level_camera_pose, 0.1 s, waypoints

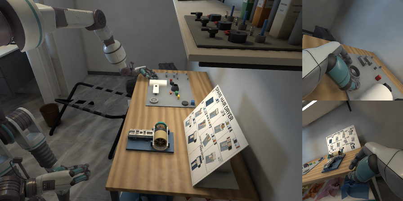R -272 661 481, 40 50 77, 92 -25 -32, 6, tips 22 45 153, 30 71 155, 6 71 154. L 29 701 1426, 87 40 -28, -30 0 -95, 44, tips 21 -14 153, 21 -102 155, 9 -54 93. Base. Camera 728, 1 56 83, 100 -2 0
R432665370540550577592475468006t500500500i500500500m500500500 L507675606587540472470500405044t500500500i500500500m500500500 B500500500

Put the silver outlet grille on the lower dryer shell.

Rt500501499 L507675606587540472470500405035t500494500i500506500m500500499
